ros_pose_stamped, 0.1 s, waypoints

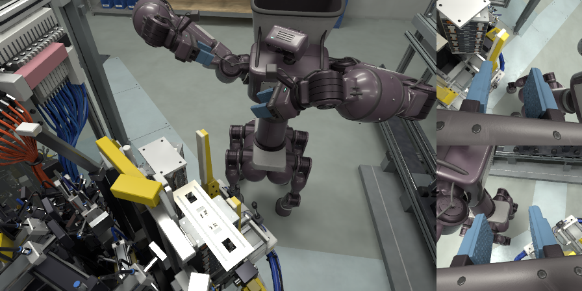R 399 -291 1312, -24 83 -51, 95 30 4, 46. L 623 -109 1303, -32 -77 -56, -95 26 18, 40. Camera 1208 -138 1747, -68 -10 -72, -14 99 0
right_pose: {position: {x: 0.3992, y: -0.2911, z: 1.3120}, orientation: {x: -0.504, y: -0.706, z: -0.306, w: 0.392}}
right_gripper: {position: 0.0457}
left_pose: {position: {x: 0.6233, y: -0.1087, z: 1.3028}, orientation: {x: 0.567, y: -0.675, z: 0.216, w: 0.419}}
left_gripper: {position: 0.0398}

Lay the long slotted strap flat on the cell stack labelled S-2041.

right_pose: {position: {x: 0.4402, y: -0.2955, z: 1.3032}, orientation: {x: -0.608, y: -0.532, z: -0.326, w: 0.491}}
left_pose: {position: {x: 0.6873, y: -0.1056, z: 1.2786}, orientation: {x: 0.667, y: -0.485, z: 0.211, w: 0.525}}
